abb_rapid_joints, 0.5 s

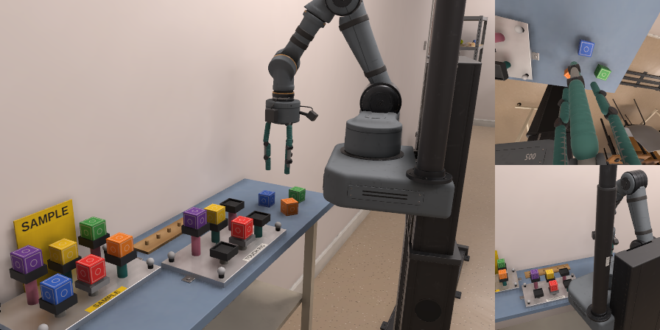R joints 94 -94 17 131 -8 37 -51, 321 -151 142, 0 1 -100, 66 -76 -1, 60. Torso joints 794. Base. Camera 46 1133 543, 27 -92 -29, -96 -28 0
MoveAbsJ [93.7,-94.1,16.7,131.1,-8.1,37.1,-51.3], vmax, fine, tool0;
g_MoveTo 60.3;
Set_torso [793.7];
Set_base [0.0,0.0,0.0];

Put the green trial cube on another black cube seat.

MoveAbsJ [100.9,-81.2,24.7,133.8,-5.5,24.8,-65.6], vmax, fine, tool0;
Set_base [0.0,0.1,0.0];
